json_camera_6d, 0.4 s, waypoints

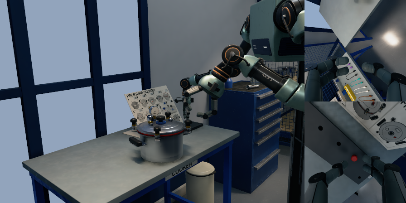R 237 107 1835, 4 98 20, -3 -20 98, 31, tips 0 -24 145, 12 24 147, -12 24 147. L 141 41 941, -55 81 21, 84 55 6, 25, tips 0 22 130, 12 -20 131, -12 -20 130. Base. Camera 556, -4 -98 -20
{"right": {"position": [0.237, 0.107, 1.835], "rotation": [-0.999, 0.046, -0.019, -0.028, -0.201, 0.979], "gripper": 0.031, "thumb": [0.000, -0.024, 0.145], "index": [0.012, 0.024, 0.147], "middle": [-0.012, 0.024, 0.147]}, "left": {"position": [0.141, 0.041, 0.941], "rotation": [0.070, -0.205, 0.976, 0.835, 0.547, 0.056], "gripper": 0.025, "thumb": [0.000, 0.022, 0.130], "index": [0.012, -0.020, 0.131], "middle": [-0.012, -0.020, 0.130]}, "base": [0.000, 0.000, 0.000]}

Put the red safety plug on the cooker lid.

{"right": {"position": [0.246, 0.144, 1.841], "rotation": [-0.999, 0.046, -0.019, -0.028, -0.201, 0.979], "gripper": 0.032, "thumb": [0.000, -0.025, 0.145], "index": [0.012, 0.024, 0.147], "middle": [-0.012, 0.025, 0.147]}, "left": {"position": [0.141, 0.041, 0.941], "rotation": [0.070, -0.206, 0.976, 0.835, 0.548, 0.056], "gripper": 0.025, "thumb": [0.000, 0.022, 0.130], "index": [0.012, -0.021, 0.130], "middle": [-0.012, -0.020, 0.130]}, "base": [0.000, 0.000, 0.000]}
